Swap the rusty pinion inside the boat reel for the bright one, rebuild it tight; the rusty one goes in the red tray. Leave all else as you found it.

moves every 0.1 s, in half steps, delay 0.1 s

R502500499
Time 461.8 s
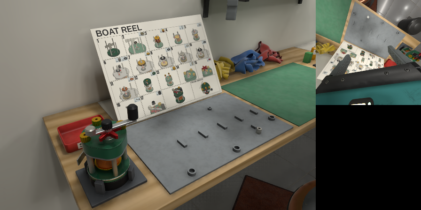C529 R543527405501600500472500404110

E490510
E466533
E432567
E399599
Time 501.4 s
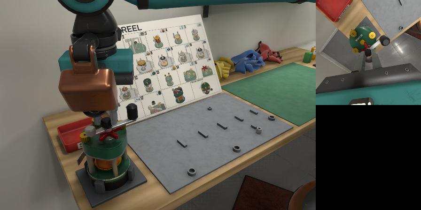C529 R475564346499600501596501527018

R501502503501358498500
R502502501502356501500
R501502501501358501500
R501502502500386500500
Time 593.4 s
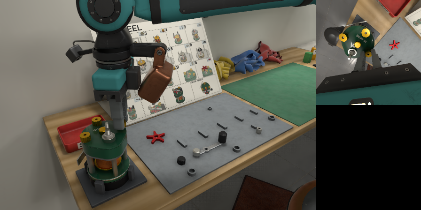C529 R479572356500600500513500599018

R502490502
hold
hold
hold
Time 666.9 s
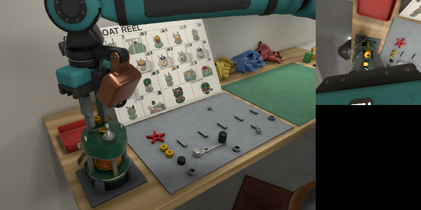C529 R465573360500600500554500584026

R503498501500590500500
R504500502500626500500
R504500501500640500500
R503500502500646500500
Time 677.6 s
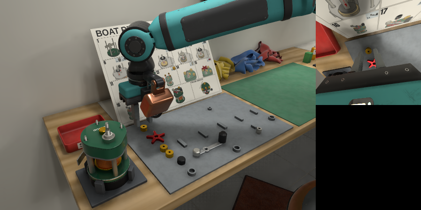C529 R487596397499600501584500554030

R500356496500500500512
R497358482
R490368463500500500533
R481392433
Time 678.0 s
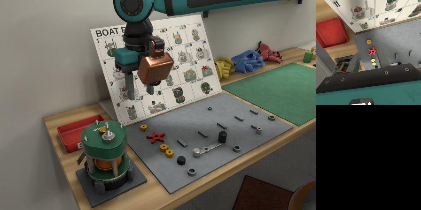C529 R486573395499600501584500554057

R471420408500500500540
R463454386498500499530
R456478372
R450494363
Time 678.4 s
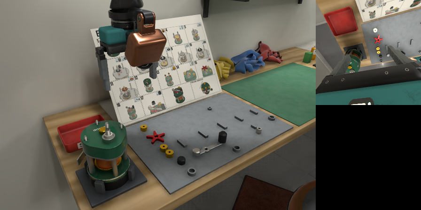C529 R482560380500600501584500554110

R450498363
R456502379
R464508404
R477526436
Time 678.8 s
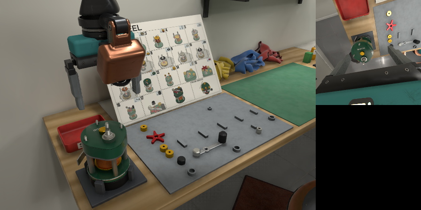C529 R473560359500600501584500554110

R489546462
R496560481
R501566491
R502560497
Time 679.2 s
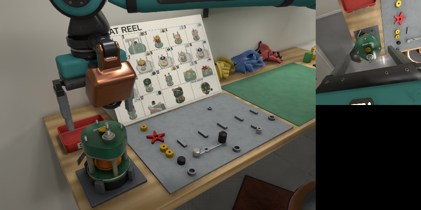C529 R471567352500600500584500554110

R503552499
R502542501
R503536502
R502524504
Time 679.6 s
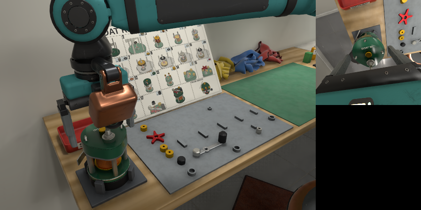C529 R471576352500600500584500554110

R503514502
hold
hold
hold
R502500501500500500475
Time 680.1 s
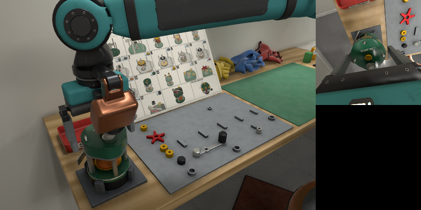C529 R471578352500600500584500554110

hold
hold
hold
R503498502
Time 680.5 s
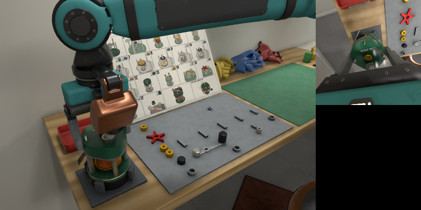C529 R471578352500600500584500554091

R503492502500500500492
R504482500
R504474500
R503472499
R503472499
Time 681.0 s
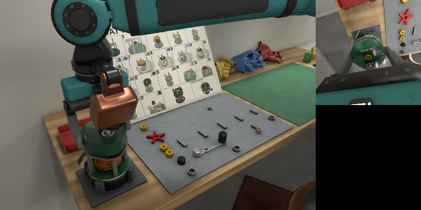C529 R471575352500600500584500554091

R501476498
R503482499
hold
hold
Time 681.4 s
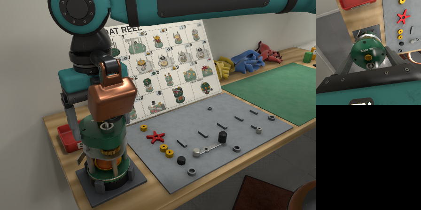C529 R471572352500600500584500554091

hold
R503488502
R503478502
R504462505
R504450505
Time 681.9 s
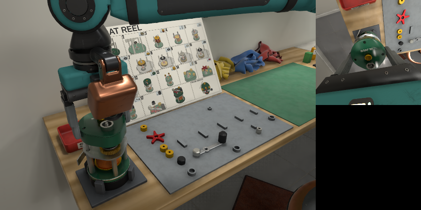C529 R471570352500600500584500554091

R504436505
R507430507
R518442523
R534462543
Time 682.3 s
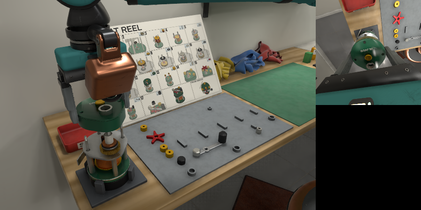C529 R471560352500600500584500554091

R556482572
R575492595
R590496608
R597498612
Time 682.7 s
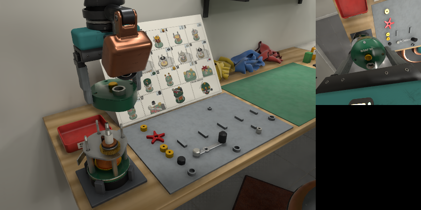C529 R478557362500600500584500554091

R598498615502500501500
R597496619
R600500621
R600508619
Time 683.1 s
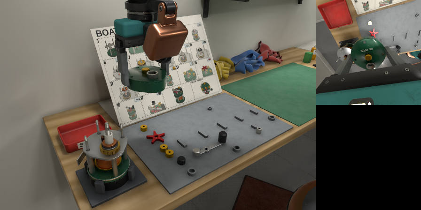C529 R496556383499600500584501554091

R590526608
R578548593
R562576573
R549604553
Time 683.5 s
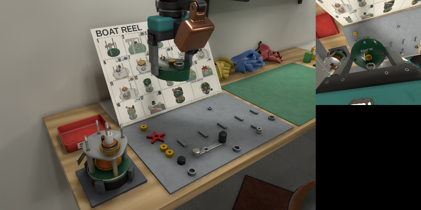C529 R508559398499600500584501554091

R532626535
R517642518
R507642507
R503630499
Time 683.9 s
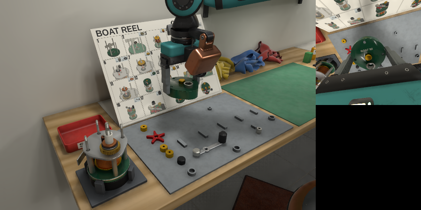C529 R515581406499600500584500554091

R500604496
R499576497
R499552497
R501536498
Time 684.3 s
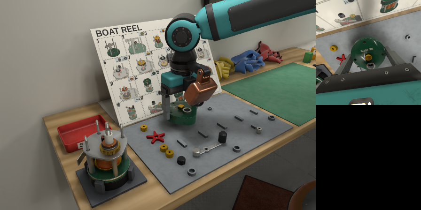C529 R514597405500600501584500554091

R501520498
hold
hold
hold
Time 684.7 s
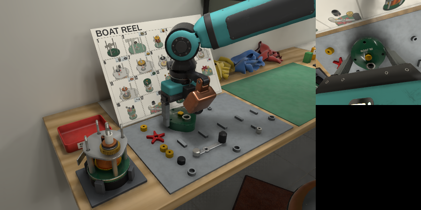C529 R514601405499600501584500554091

hold
hold
R501502498
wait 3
R502500501500500500519
hold
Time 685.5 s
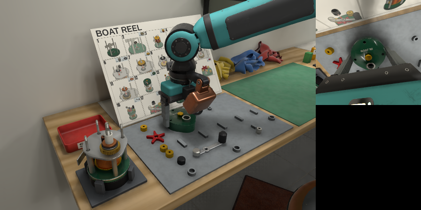C529 R514602405499600501584500554091

hold
hold
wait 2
R503482499
R504460500
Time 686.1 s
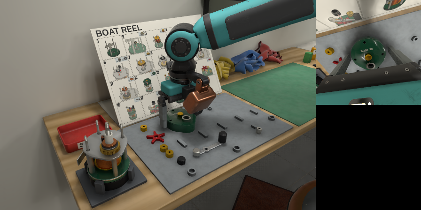C529 R514602405500600501584500554110

R504426500
R504398500
R503374499500502500500
R503360495500506500491
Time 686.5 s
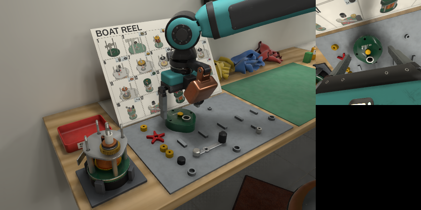C529 R514592405499600501584500554110

R494362487500520500500
R484374476500540500477
R470398461500566500500
R458422447500590500479
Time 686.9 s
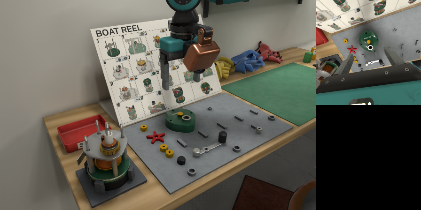C529 R513567403499600501591500542083

R447452434500608500500
R440474427500620500478
R439490424498628500500
R439498425498630502483
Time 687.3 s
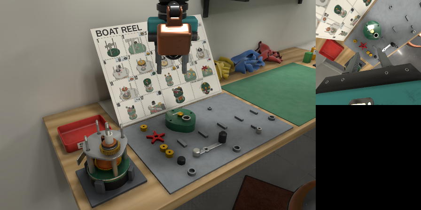C529 R506559394500600501600500492040

R440502425499632502500
R438504423501630502500
R438506424500632500500
R437504423500630500500
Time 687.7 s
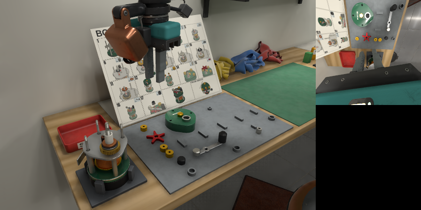C529 R496559382500600501568500427023

R438502426499632502500
R437502426499632502500
R437502427500632502500
R438502426500630502500
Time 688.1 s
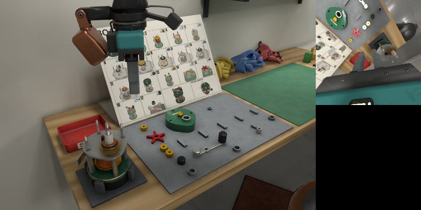C529 R485559369501600500500500400023

R442502430500624500500
R448502434500612500500
R459510448498590501500
R473528463498562501500
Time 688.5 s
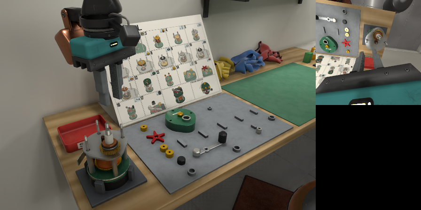C529 R474560355501600500430501429023

R486544479499536501500
R494554491500518500500
R499556497
R502552501
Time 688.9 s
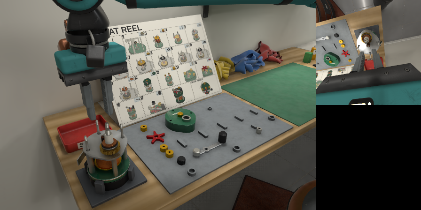C529 R471567351501600500416500446023

R502540501
hold
R502510501
hold
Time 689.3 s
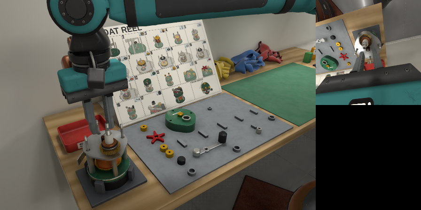C529 R470572351501600500416501446023

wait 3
R503500502
hold
hold
R505506503
R505514503
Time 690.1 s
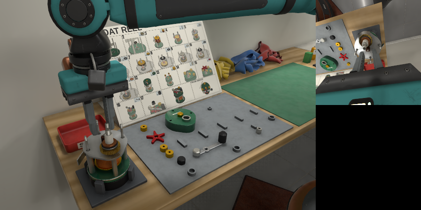C529 R471573351501600500416500446023

R502522504
R501526503499500502503
R501526503
R502524501500500500495
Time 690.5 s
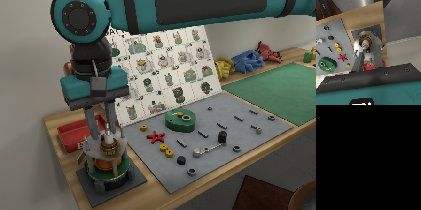C529 R471576352500600500416500446026

hold
hold
hold
hold
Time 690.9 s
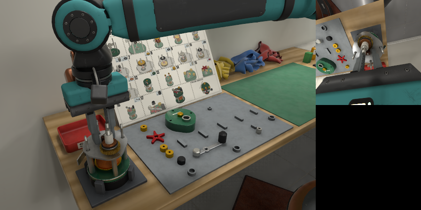C529 R471579352501600500416501446021

hold
hold
R502500501499500502488
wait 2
R503500502500500500500
R503496502500500500496
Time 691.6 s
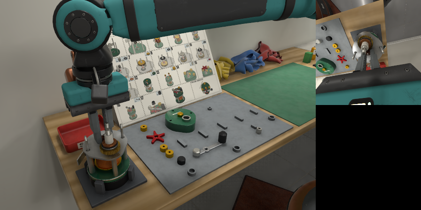C529 R470579352500600499416500446013

R502488504500500500504
R501478503
R502472504
R503470502
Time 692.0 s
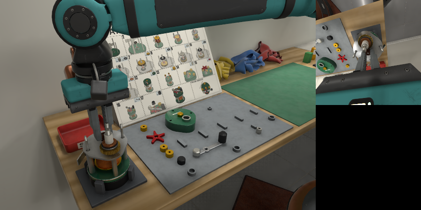C529 R470577352500600499416500446013

R503472502
R503478502
R502486501
hold
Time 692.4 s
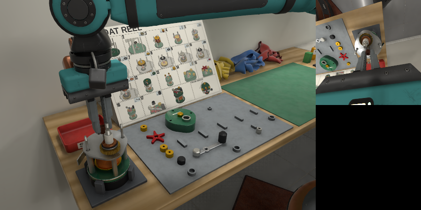C529 R471572352500600499416500446013

hold
hold
R502484501
R502470501500498500500
R500458507500488500500
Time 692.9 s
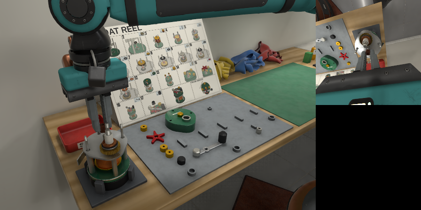C529 R470572352500600499416500446013

R495456516500474500500
R482470531500448500500
R469484547500422500500
R461496562500398500500
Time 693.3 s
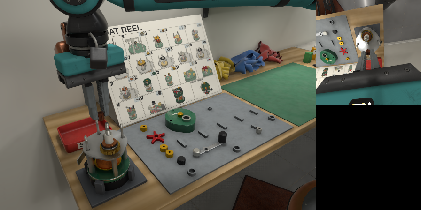C529 R469565355501600500427500432013

R457500571500382500500
R454502573500372500500
R452502577501370502500
R451504576500368502500
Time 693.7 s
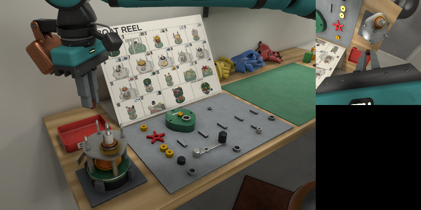C529 R462564365501600500475500403013

R451504577500370502500
R453514573500372500500
R457528570500380500500
R464554560500396500500
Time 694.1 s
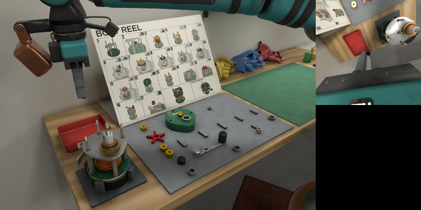C529 R454565377500600501547501412013

R469576549500416500500
R478602535500442500500
R486620521500464500500
R495628510500482500500
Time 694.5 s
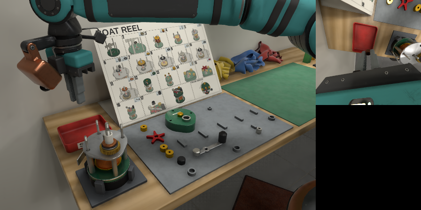C529 R448576386500600500585500447013

R500624504
R505600504
R505574506
R505548504
